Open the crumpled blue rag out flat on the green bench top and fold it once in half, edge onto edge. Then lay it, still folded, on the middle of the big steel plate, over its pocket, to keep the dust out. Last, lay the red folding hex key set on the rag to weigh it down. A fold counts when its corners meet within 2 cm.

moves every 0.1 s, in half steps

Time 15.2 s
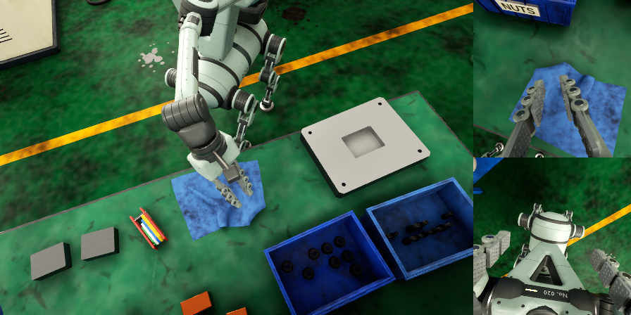C562 R434613440500600500410500544116e367569491 L490649303529592474433500426024e468608403

L504530498505498508500
L506540497507498509500
L506546497507498509500
L506548497507496507500e521514486
L504542498505498506500
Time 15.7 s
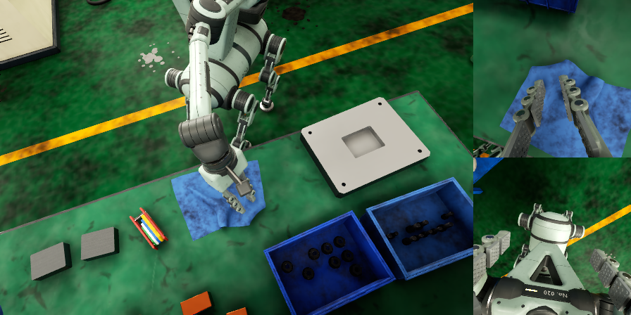C562 R434613440500600500410500544116e367569491 L491659303523595480434500425024e473612399

L504532500502500504500
L502520500
L500510500
L500508500
hold
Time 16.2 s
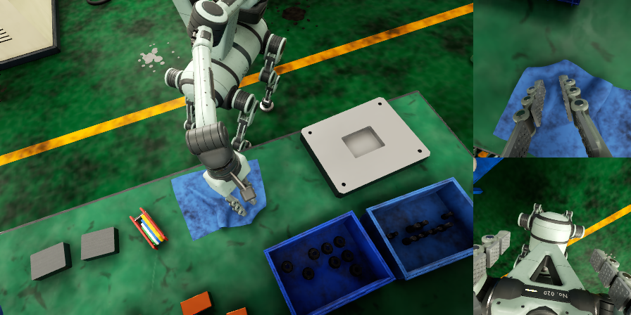C562 R434613441500600500410500544116e367568490 L491665303521596481435499424024e473613399

L500508498502498500490
L500508500500498500490
L500508500500500502490
hold
L502508498500500500491
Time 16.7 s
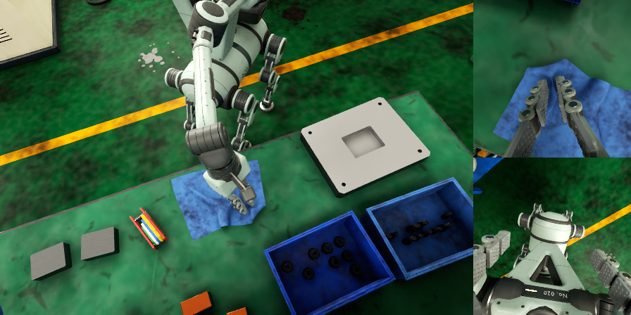C562 R434613441500600500410500544116e367568490 L491665303520596482435499424014e473613398

L500508498500500500493
L500508498500500500493
L500506500500500500495
L500506500
hold
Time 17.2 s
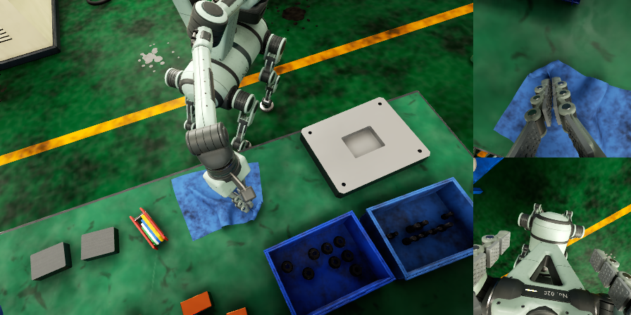C562 R434613440500600500410500544116e367568491 L491665303521596481435499424002e473613399

hold
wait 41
L500502500500500504500
L498496502501500508500
L498488504501502514500
L497480506502502520500
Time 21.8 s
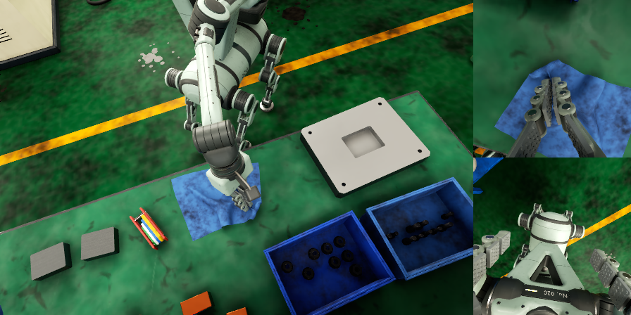C562 R434613440500600500410500544116e367568491 L491663303513598482435495424002e474611399

L495470509502502522500
L495466509500502520500
L495464507499502514500
L496468504499500510500
L498476502
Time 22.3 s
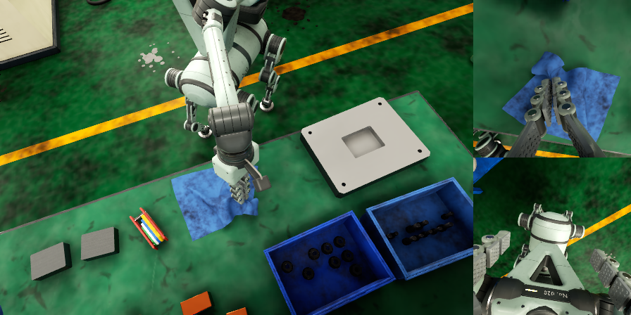C562 R434613440500600500410500544116e367568491 L490655305498598482435485425002e479604400

L500484502
hold
hold
hold
L500500500
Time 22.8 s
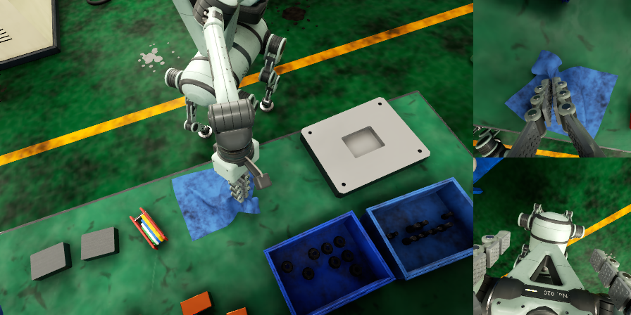C562 R434613440500600500410500544116e367568491 L490653305498598482435485425002e479604400

hold
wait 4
L506500499
L516502500
L528506499498498500500
L538508498500496500500
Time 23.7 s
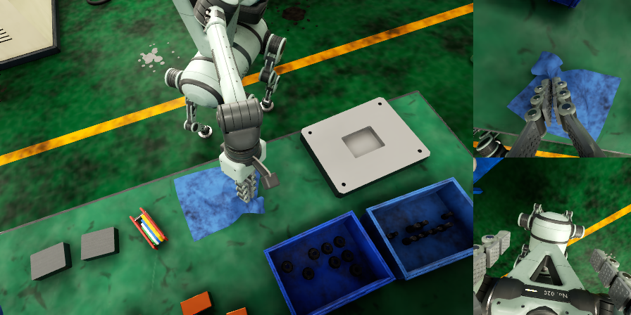C562 R434613440500600500410500544116e367568491 L494654305498598481436484425002e480603400

L542514498502494498500
L544522498502494498500
L536528496502496500500
L526530497502496500500
L514530499502496500500
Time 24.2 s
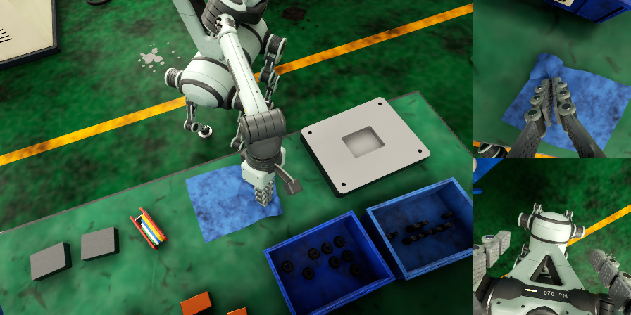C562 R434613440500600500410500544116e367568491 L503661304500599483440487421002e484606398

L506528499
L502520500502498500500
L500510500
L500504500
L500502500
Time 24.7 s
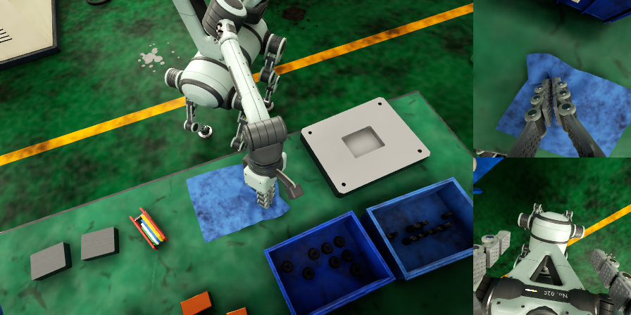C562 R434613440500600500410500544116e367568490 L504664304500599484441488421002e484608397

hold
hold
L500500500500500500528
hold
hold
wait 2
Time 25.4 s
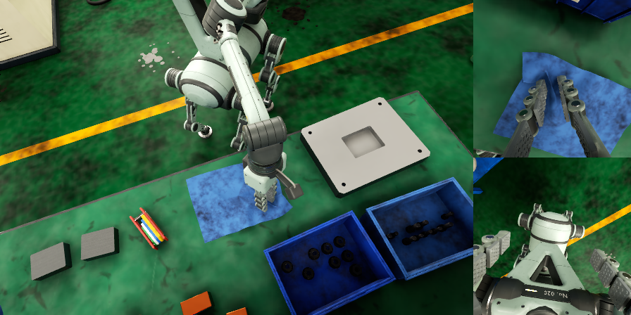C562 R434613440500600500410500544116e367568490 L504664304500599484441487421025e484608397

hold
hold
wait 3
L500490502
L501478506
L501464514502498500500
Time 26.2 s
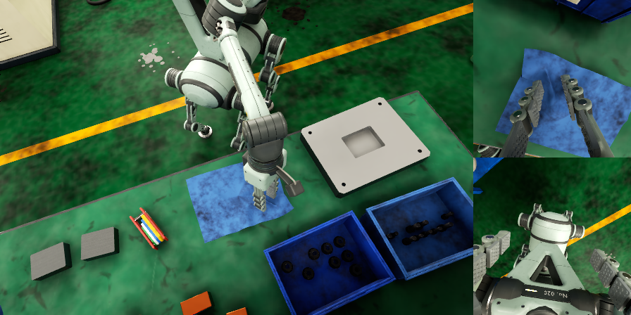C562 R434613440500600500410500544116e367568490 L504661305500599485441488420030e484607397

L503456526506498501492
L504458542512494501500
L506468556516490500500
L507480570516488500500e473462529
L508488582514486501500
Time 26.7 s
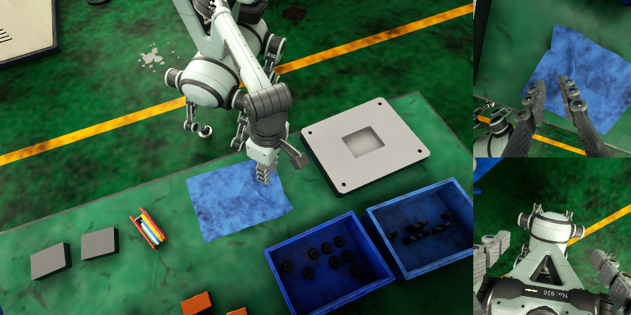C562 R434613440500600500410500544116e367569490 L506652320500600496448496415022e480599402

L508492580510486501500
L507496570506488501500
L505498552504492500500
L503498534502494498500
L502500516
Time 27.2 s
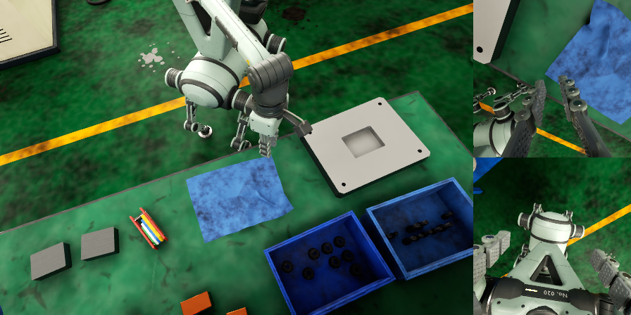C562 R434613440500600500410500544116e367569490 L507651335500600499456499410022e469591412

L500500504502500500500
hold
hold
L503500494500504500478
L506500483498508498500
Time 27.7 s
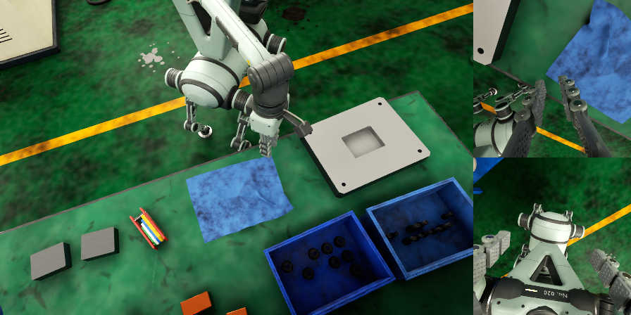C562 R434613440500600500410500544116e367569491 L507651334500600499454499411022e470591411

L509500471498514496500
L512500459496522496500
L517502448493528495500
L518502442491532493500
L516506442489532493500
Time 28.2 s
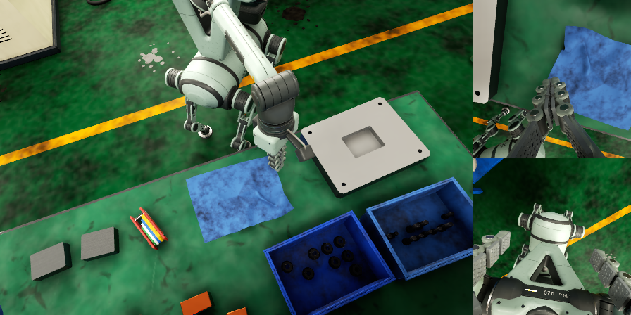C562 R434613440500600500410500544116e367569491 L512651321505600494433499425000e478595405

L516512444487530491500
L517516446485528487500
L517520448482526486500
L515524452482524486500
L512526457485522487500
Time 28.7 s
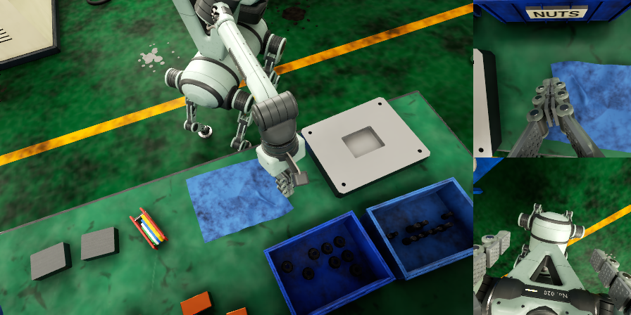C562 R434613440500600500410500544116e367569491 L516657307513597479417499445000e481601401

L509528465487518489500
L508530475491512493500
L503530488494506497500
L502526496
L500518500
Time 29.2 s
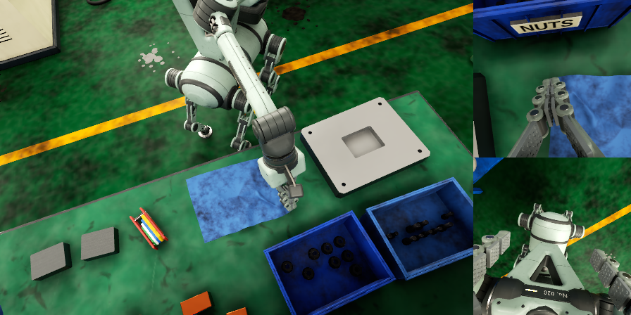C562 R434613440500600500410500544116e367569490 L518665302516595472413500451000e479605400

L500512500500502500500e502498500
L500508500e504496500
hold
hold
L502506496
L503506494
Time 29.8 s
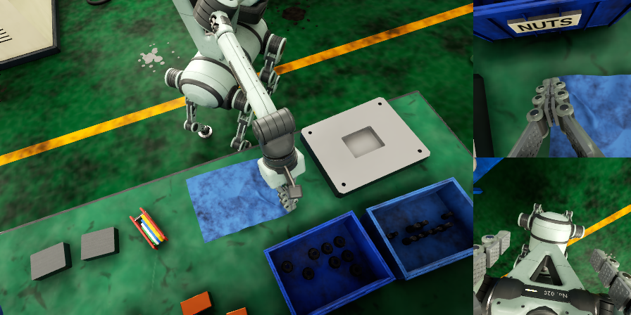C562 R434613441500600500410500544116e367569490 L517665302515595471412500452000e480604400

L505506487
L506506483
L506508477
L508508475
L508508477
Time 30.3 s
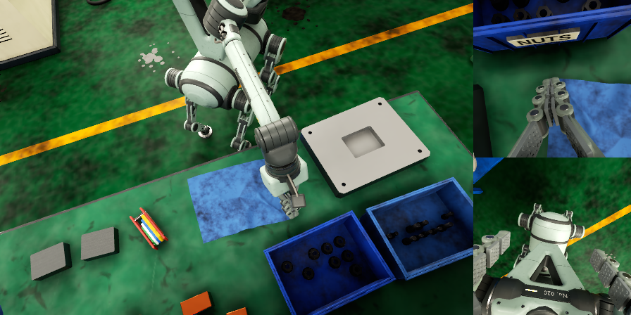C562 R434613441500600500410500544116e367569491 L518665298516595472412500452000e486609396

L508508481
L507510485
L505510489
hold
hold
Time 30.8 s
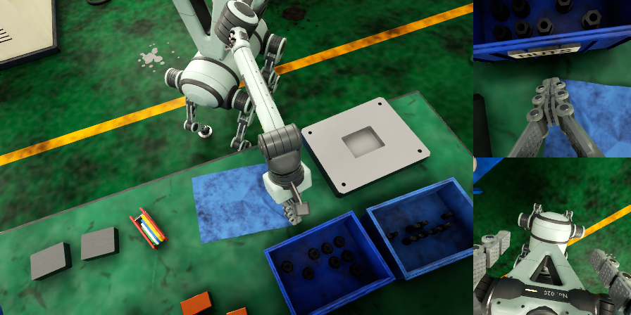C562 R434613441500600500410500544116e367569491 L520665294516595472412500452000e491612394

hold
L500498500
L500486502
L499468510502498502500
L494456521502496504522
L493460531507492509500
